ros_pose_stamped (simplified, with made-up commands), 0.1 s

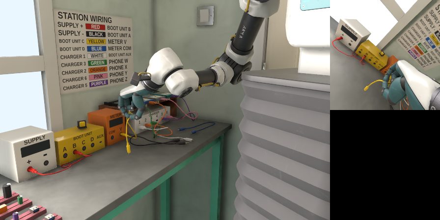R 267 -457 138, 0 -20 -98, 43 -89 18, 0, tips 17 38 107, 19 51 108, 6 45 63, -10 43 56, -22 42 51. Base. Camera 578 319 361, -48 -85 -23, -87 49 0
pose: {position: {x: 0.2669, y: -0.4567, z: 0.1377}, orientation: {x: 0.971, y: 0.219, z: -0.023, w: 0.096}}
gripper: {position: 0.0000}
thumb: {thumb_x: 0.0168, thumb_y: 0.0384, thumb_z: 0.1070}
index: {index_x: 0.0191, index_y: 0.0514, index_z: 0.1082}
middle: {middle_x: 0.0065, middle_y: 0.0448, middle_z: 0.0630}
ring: {ring_x: -0.0099, ring_y: 0.0431, ring_z: 0.0559}
little: {little_x: -0.0218, little_y: 0.0419, little_z: 0.0513}
base: {forward: 0.0000, left: 0.0000, turn_left: 0.000}

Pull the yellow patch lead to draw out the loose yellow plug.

pose: {position: {x: 0.2793, y: -0.4457, z: 0.1299}, orientation: {x: 0.987, y: 0.123, z: 0.065, w: 0.077}}
thumb: {thumb_x: 0.0182, thumb_y: 0.0441, thumb_z: 0.1042}
index: {index_x: 0.0201, index_y: 0.0461, index_z: 0.1052}
middle: {middle_x: 0.0064, middle_y: 0.0440, middle_z: 0.0635}
ring: {ring_x: -0.0103, ring_y: 0.0427, ring_z: 0.0558}
little: {little_x: -0.0212, little_y: 0.0412, little_z: 0.0515}
base: {forward: -0.0001, left: 0.0000, turn_left: 0.000}
